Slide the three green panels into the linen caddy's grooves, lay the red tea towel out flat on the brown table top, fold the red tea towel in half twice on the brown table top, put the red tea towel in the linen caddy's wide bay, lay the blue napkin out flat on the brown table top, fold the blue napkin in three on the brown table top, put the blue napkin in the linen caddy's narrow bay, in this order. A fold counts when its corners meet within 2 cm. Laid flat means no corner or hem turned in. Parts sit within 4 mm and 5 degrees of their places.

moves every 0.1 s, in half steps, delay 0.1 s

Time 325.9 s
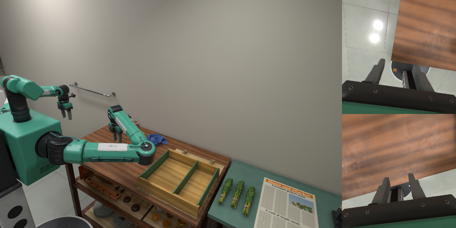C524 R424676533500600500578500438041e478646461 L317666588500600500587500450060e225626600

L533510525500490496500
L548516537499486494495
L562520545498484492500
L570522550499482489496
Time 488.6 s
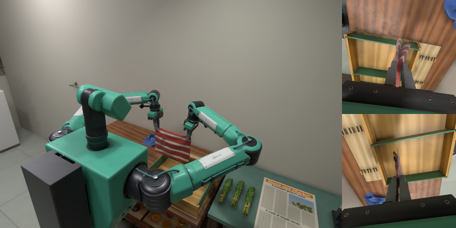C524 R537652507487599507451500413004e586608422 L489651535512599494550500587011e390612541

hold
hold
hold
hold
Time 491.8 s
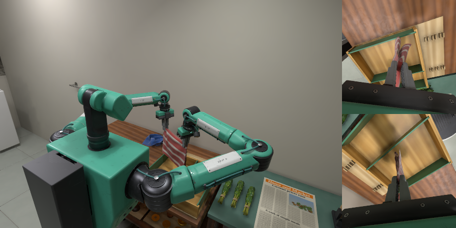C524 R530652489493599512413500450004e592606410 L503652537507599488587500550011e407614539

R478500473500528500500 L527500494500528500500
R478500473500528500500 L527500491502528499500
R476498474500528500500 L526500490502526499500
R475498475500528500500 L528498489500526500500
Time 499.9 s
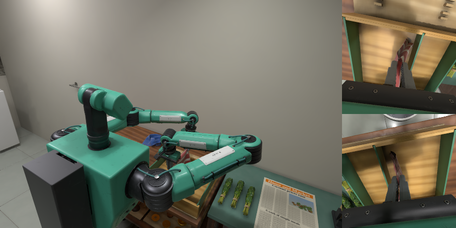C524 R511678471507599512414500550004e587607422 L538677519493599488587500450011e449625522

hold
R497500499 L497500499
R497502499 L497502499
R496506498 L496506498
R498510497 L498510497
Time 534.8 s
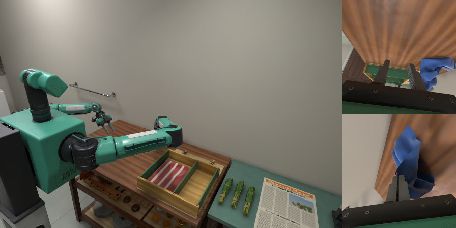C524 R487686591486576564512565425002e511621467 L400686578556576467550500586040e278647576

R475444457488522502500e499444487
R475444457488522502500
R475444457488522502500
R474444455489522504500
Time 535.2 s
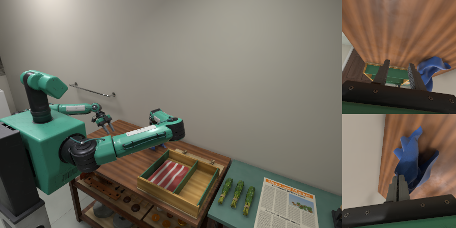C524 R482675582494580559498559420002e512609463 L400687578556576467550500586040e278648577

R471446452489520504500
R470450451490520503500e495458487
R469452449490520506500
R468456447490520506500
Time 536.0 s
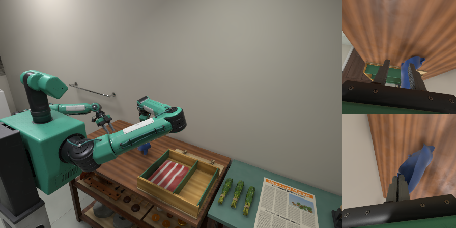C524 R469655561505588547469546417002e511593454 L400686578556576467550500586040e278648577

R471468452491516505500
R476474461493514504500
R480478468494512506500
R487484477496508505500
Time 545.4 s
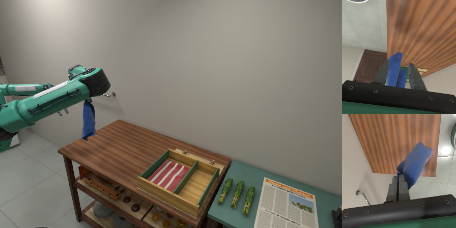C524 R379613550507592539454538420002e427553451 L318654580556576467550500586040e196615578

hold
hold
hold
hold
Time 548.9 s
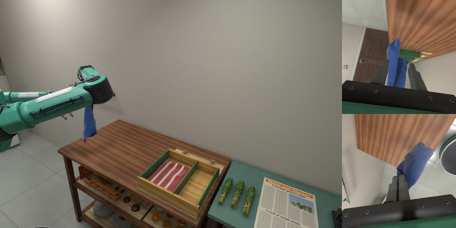C524 R380613554487592537499538407002e430561450 L328658576573554457551500586041e198627575

R503498505500466500500 L521506488491500484500
R502498503502464499500 L519508489491500484500
R502498503502466499500 L519506489491500484504
R502498503500466500500 L519506489491498484500
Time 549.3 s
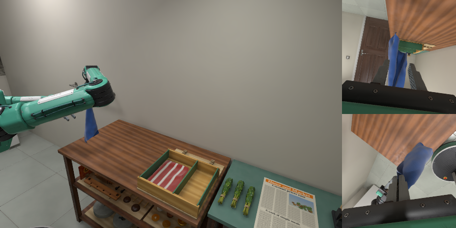C524 R381613555478592533523538410002e431565451 L333660574578542454551500586041e200634573

R503498505500466500500 L518506492491498484500
R503498505500466500500e496510521 L517506490491500484500
R502498503500466500500 L519504489491500484500
R502498503500466500500 L519506489491500484500
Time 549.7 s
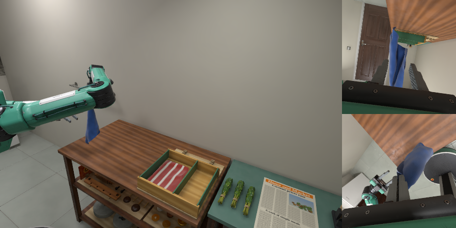C524 R382613557470592526545538419002e431568454 L337661572582530452550500586045e203641570

R502498503500466500500 L519506489491500484500
R505498504500466500500 L518506492491500484503e524534482
R504498502500466500500 L518504492490500483500
R504498502502468499500 L517506490491500484497
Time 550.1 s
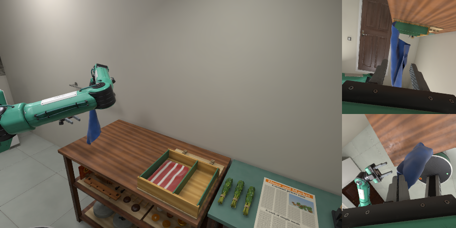C524 R383613558464592518564538433002e430570458 L341663571585517450551500586048e206649566

R503500501499474498500 L516506491492500486500
R503498501499478498500 L516504491492498486500
R501498502500482500500 L512502493493498488500
R500498500500486500500 L509502495495500491500
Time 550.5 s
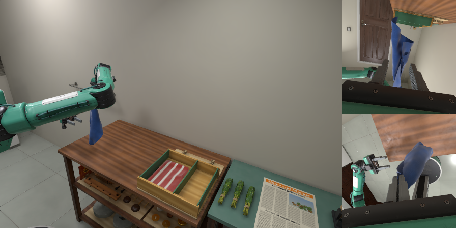C524 R384613559462592511575537446002e429572463 L345665569586504450550500587045e211656562

R501498497500490500500 L507500496497500495500
R499498498 L504500495498500497500
hold
hold
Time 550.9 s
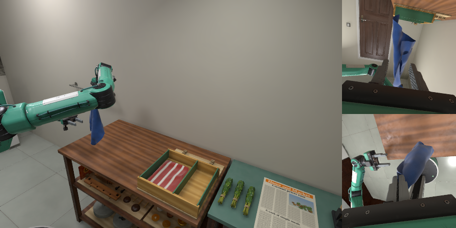C524 R384613559461592508578538451002e429572464 L347665569586500450550500586045e213659559

R499498498502498499500
hold
R498498497500500500500
hold
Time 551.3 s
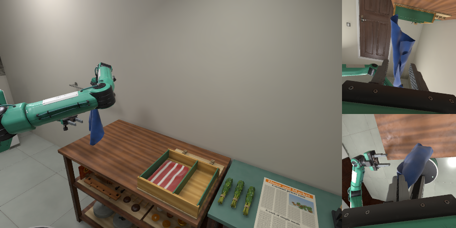C524 R384613559461592509579538451002e429572464 L346665569586500450550500586045e213660559

hold
R499498498
hold
hold
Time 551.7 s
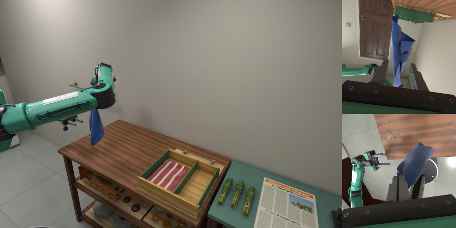C524 R384613559461592509579538451002e429572464 L346665569586500450550500586045e213660559

hold
hold
hold
hold
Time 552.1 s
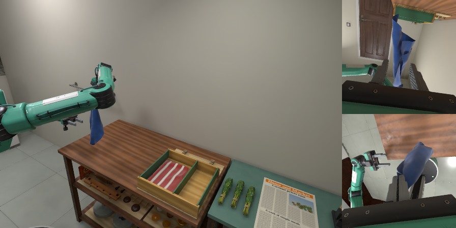C524 R384613559461592509579538451002e429572464 L346665569586500450550500586045e213659559

hold
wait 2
L501500497
L502500496500496500503
L507500492500494500500
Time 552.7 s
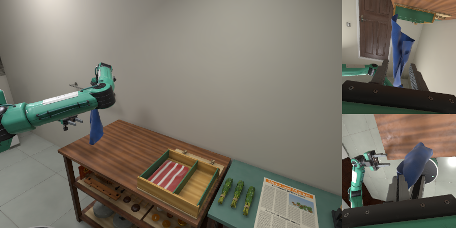C524 R384613559461592509579538451002e429572464 L347665569586500450550500586045e213660559

L512500489502490499494
L520502486502486499500
L523504484500484500495
L527504482500482500500
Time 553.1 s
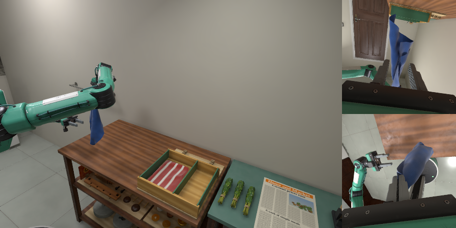C524 R384613559461592509579538451002e429572464 L349665567590500456544499590042e213661558

L529504481500480500500
L529504481500478500500
L528502480500478500496
L529504481500480500500
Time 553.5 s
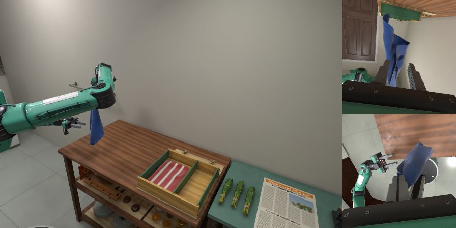C524 R384613559461592509579538451002e429572464 L356667564595500469531499595039e214664555

L530504483500480500500
L534502483500484500500
L539502485500488500496
L543500487
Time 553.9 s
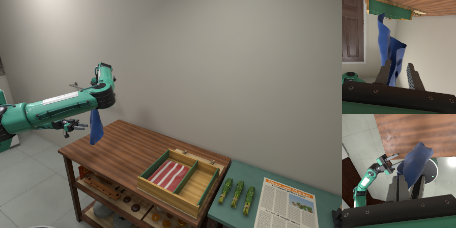C524 R384613559461592509579538451002e429572464 L363668560599500483517500599035e217666553

L542500490
L536498491
L528498493
L518496495
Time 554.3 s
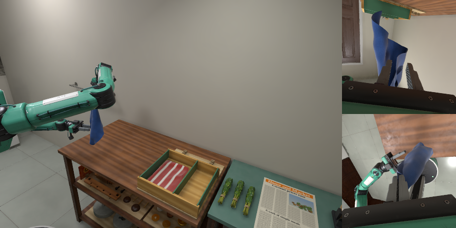C524 R384613559461592509579538451002e429572464 L372668558599500486514500599031e225667554

L508498498500500500503
L503498498
L499498498500500500496
hold
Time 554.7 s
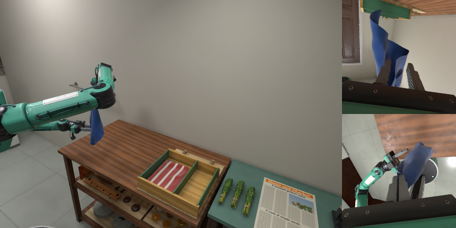C524 R384613559461592509579538451002e429572464 L375668558599500485515500599034e228667554

hold
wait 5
L497496499
hold
hold
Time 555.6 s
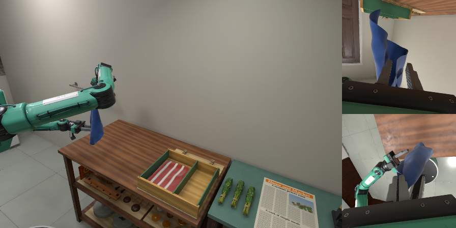C524 R384613559461592509579538451002e429572464 L375668558599500485515500599030e228666554

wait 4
L496498498500500500492
hold
hold
hold
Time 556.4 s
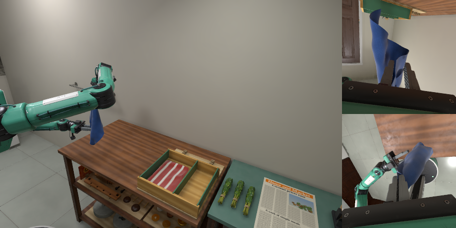C524 R384613559461592509579538451002e429572464 L375668558599500485515500599022e228666555

L499498498500500500493
hold
L499498498500500500494
L497498499
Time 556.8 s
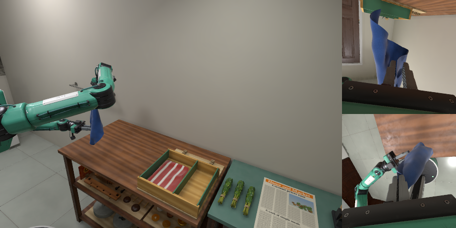C524 R384613559461592509579538451002e429572464 L375668558599500485515500599008e228666555

L497498499502500499492
hold
hold
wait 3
L496498500501500502500
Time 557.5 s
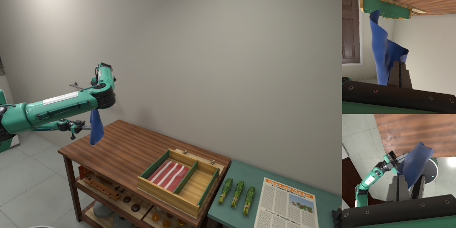C524 R384613559461592509579538451002e429572464 L375668558599500485515499599002e228667554

R496500498 L491498500500500504500
R495502496503502501500 L485496502501502506500
R493504492503504501500 L478496506503502510500
R494504490503506501500 L472496507506504515500
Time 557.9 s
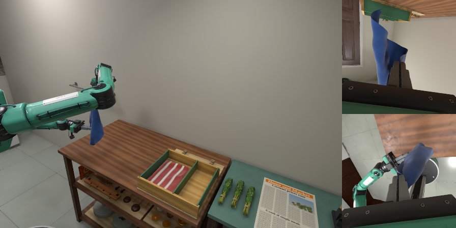C524 R384614559461592510578539450002e429573464 L373668559599503485515499599002e226663558

R493506488504508502500e507500484 L464494509508506518500
R493508488506510503500 L458494510508506523500
R492510486506510503500 L453494511508506526500
R491514484505510502500 L450492512509506527500
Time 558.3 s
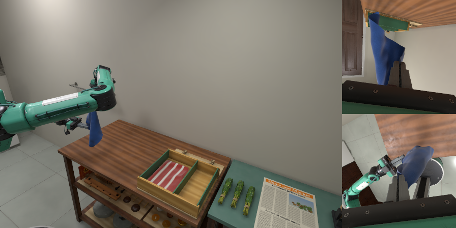C524 R383616557460591515574541447002e431573459 L365667561597518482519496598002e221644572

R489516485505510502500 L450490512510508526500
R489516485506510503500 L450488512511508528500
R489516485506512503500 L451488511510508529500
R488518484506512503500 L451486511510506529500
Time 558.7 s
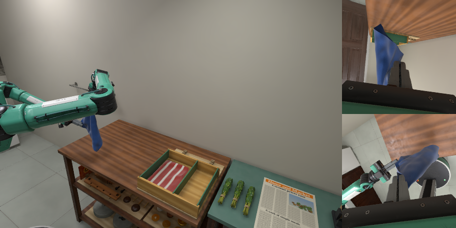C524 R381619554460589522569545443002e433575454 L354666564590538480524494597002e219613584

R487520485508510502500 L452488509511506528500
R485520486506510503500 L455486510511508528500
R486520487506512503500 L455484510510508529500
R484522488506512503500 L456484507510508529500e524398489
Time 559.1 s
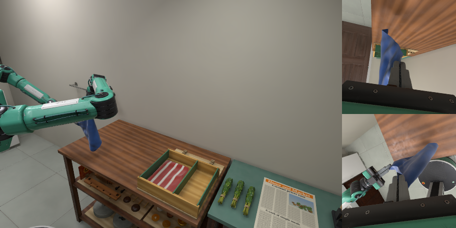C524 R379624551460587529563549440002e435578449 L344663567580557480530492595002e221586587

R484522488506510503500 L457484506510508529500
R484524488506510503500 L459482505511508528500
R484524488506512503500 L460482507511508528500
R482524489506512503500 L460482507509508527500
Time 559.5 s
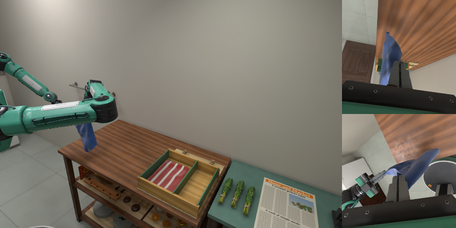C524 R376630549461585537557553437002e436580445 L335660569565573481536492593002e225564583

R481526490506512503500e501504493 L460482507509506527500
R478528490505510502500 L460480507510506526500e511452480
R478526490505510502500 L460478507511508528500e505464484
R476526490506512503500 L462476506510508529500e502474487
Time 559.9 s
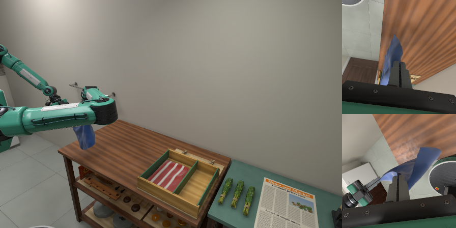C524 R372635547463582544551557435002e437581442 L327656571549586484541494591002e227551578

R474530491506512503500 L462478506510506529500e501482490
R475528493508510502500 L465478506509506527500e501486493
R475528493506510503500 L466478505509506525500e501492497
R477526492505510502500 L470480503508506523500e500500500
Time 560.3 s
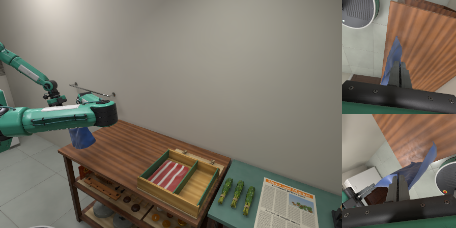C524 R367642546465579550544561434002e437583441 L319651573530595488546497589002e227545576

R478522494505508502500 L474482503507506521500e501504502
R482518496504508502500 L480486502505504518500e504506502
R486512496503506501500 L486488499505502513500e505506504
R489508497503504501500 L488492500503502510500
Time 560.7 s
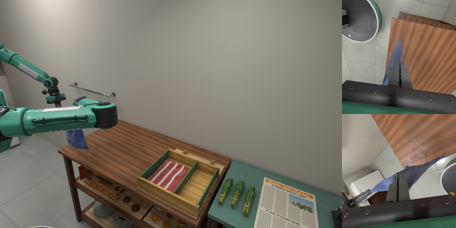C524 R363647545467577555539564434002e437586442 L314648574516598492549499587002e226545575

R492504498 L493494499e499512507
L496496498501502502500
hold
hold
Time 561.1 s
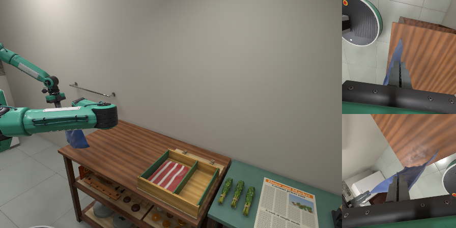C524 R362648545468576556538565434002e437587443 L313647574512599493550500586002e226546576

hold
hold
hold
R496500500
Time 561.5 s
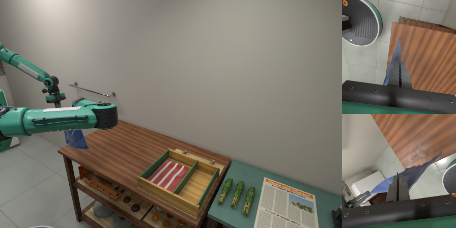C524 R362648545468576556538565434002e437587443 L313647574512599493550500586002e226545576

hold
hold
hold
hold
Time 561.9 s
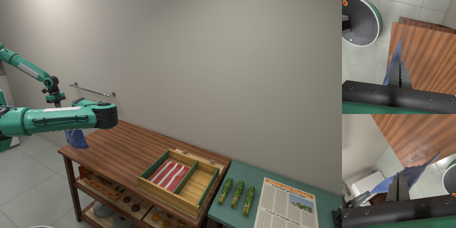C524 R362648545468576556538565434002e437587443 L313647574512599493550500586002e226545576

hold
hold
hold
hold
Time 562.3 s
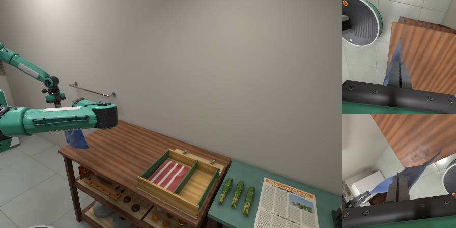C524 R362648545468576556538565434002e437587443 L313647574512599493550500586002e226545576

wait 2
R497498495 L496498498e497512506
R496498493 L494498494e492518509
R493498488 L491500489e489520509
R489498485 L489500485
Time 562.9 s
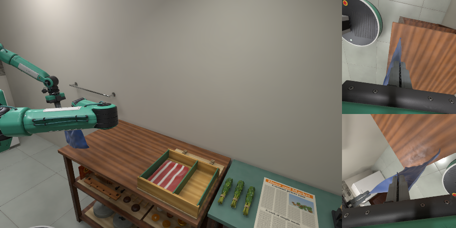C524 R362648544468576556538565434002e437587442 L313647573512599493550500586002e224548577

R486498480 L486498480e487516505
R486498476 L484496477e482518508
R485500469 L481500471e478524510
R483500466 L480500468e476528511
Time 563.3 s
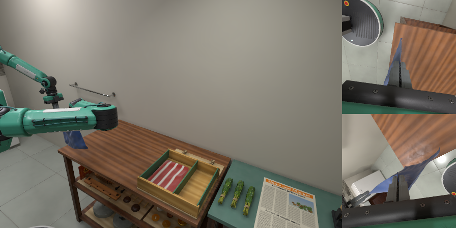C524 R360648541468576556538565434002e437588441 L311647570512599493550500586002e221550577

R479500463 L477500463e475530509
R477498460 L475498459
R477498460 L477498463
R479498463 L480498465
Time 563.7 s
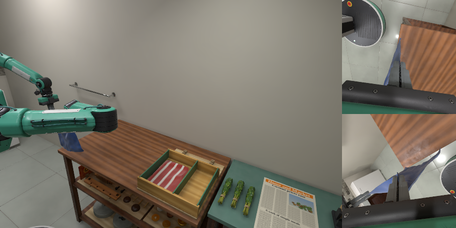C524 R356648533468576556538565434002e438589437 L306647562512599493550500586002e216554579

R482500469 L482500469
R485500474 L483500475
R488498479 L486498480
R490498483 L491498484
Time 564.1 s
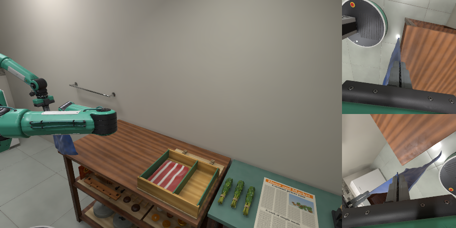C524 R353648527468576556538565434002e438590435 L303647556512599493550500586002e214553578

R493498488 L493498488
R495498491 L495500491
hold
hold
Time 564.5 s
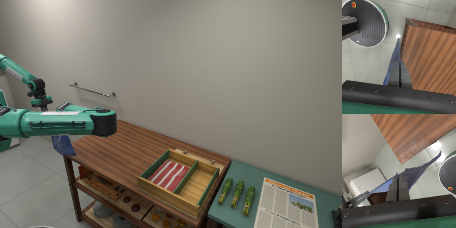C524 R351648524468576556538565434002e438591433 L301647554512599493550500586002e213553578

L497498499
hold
hold
hold
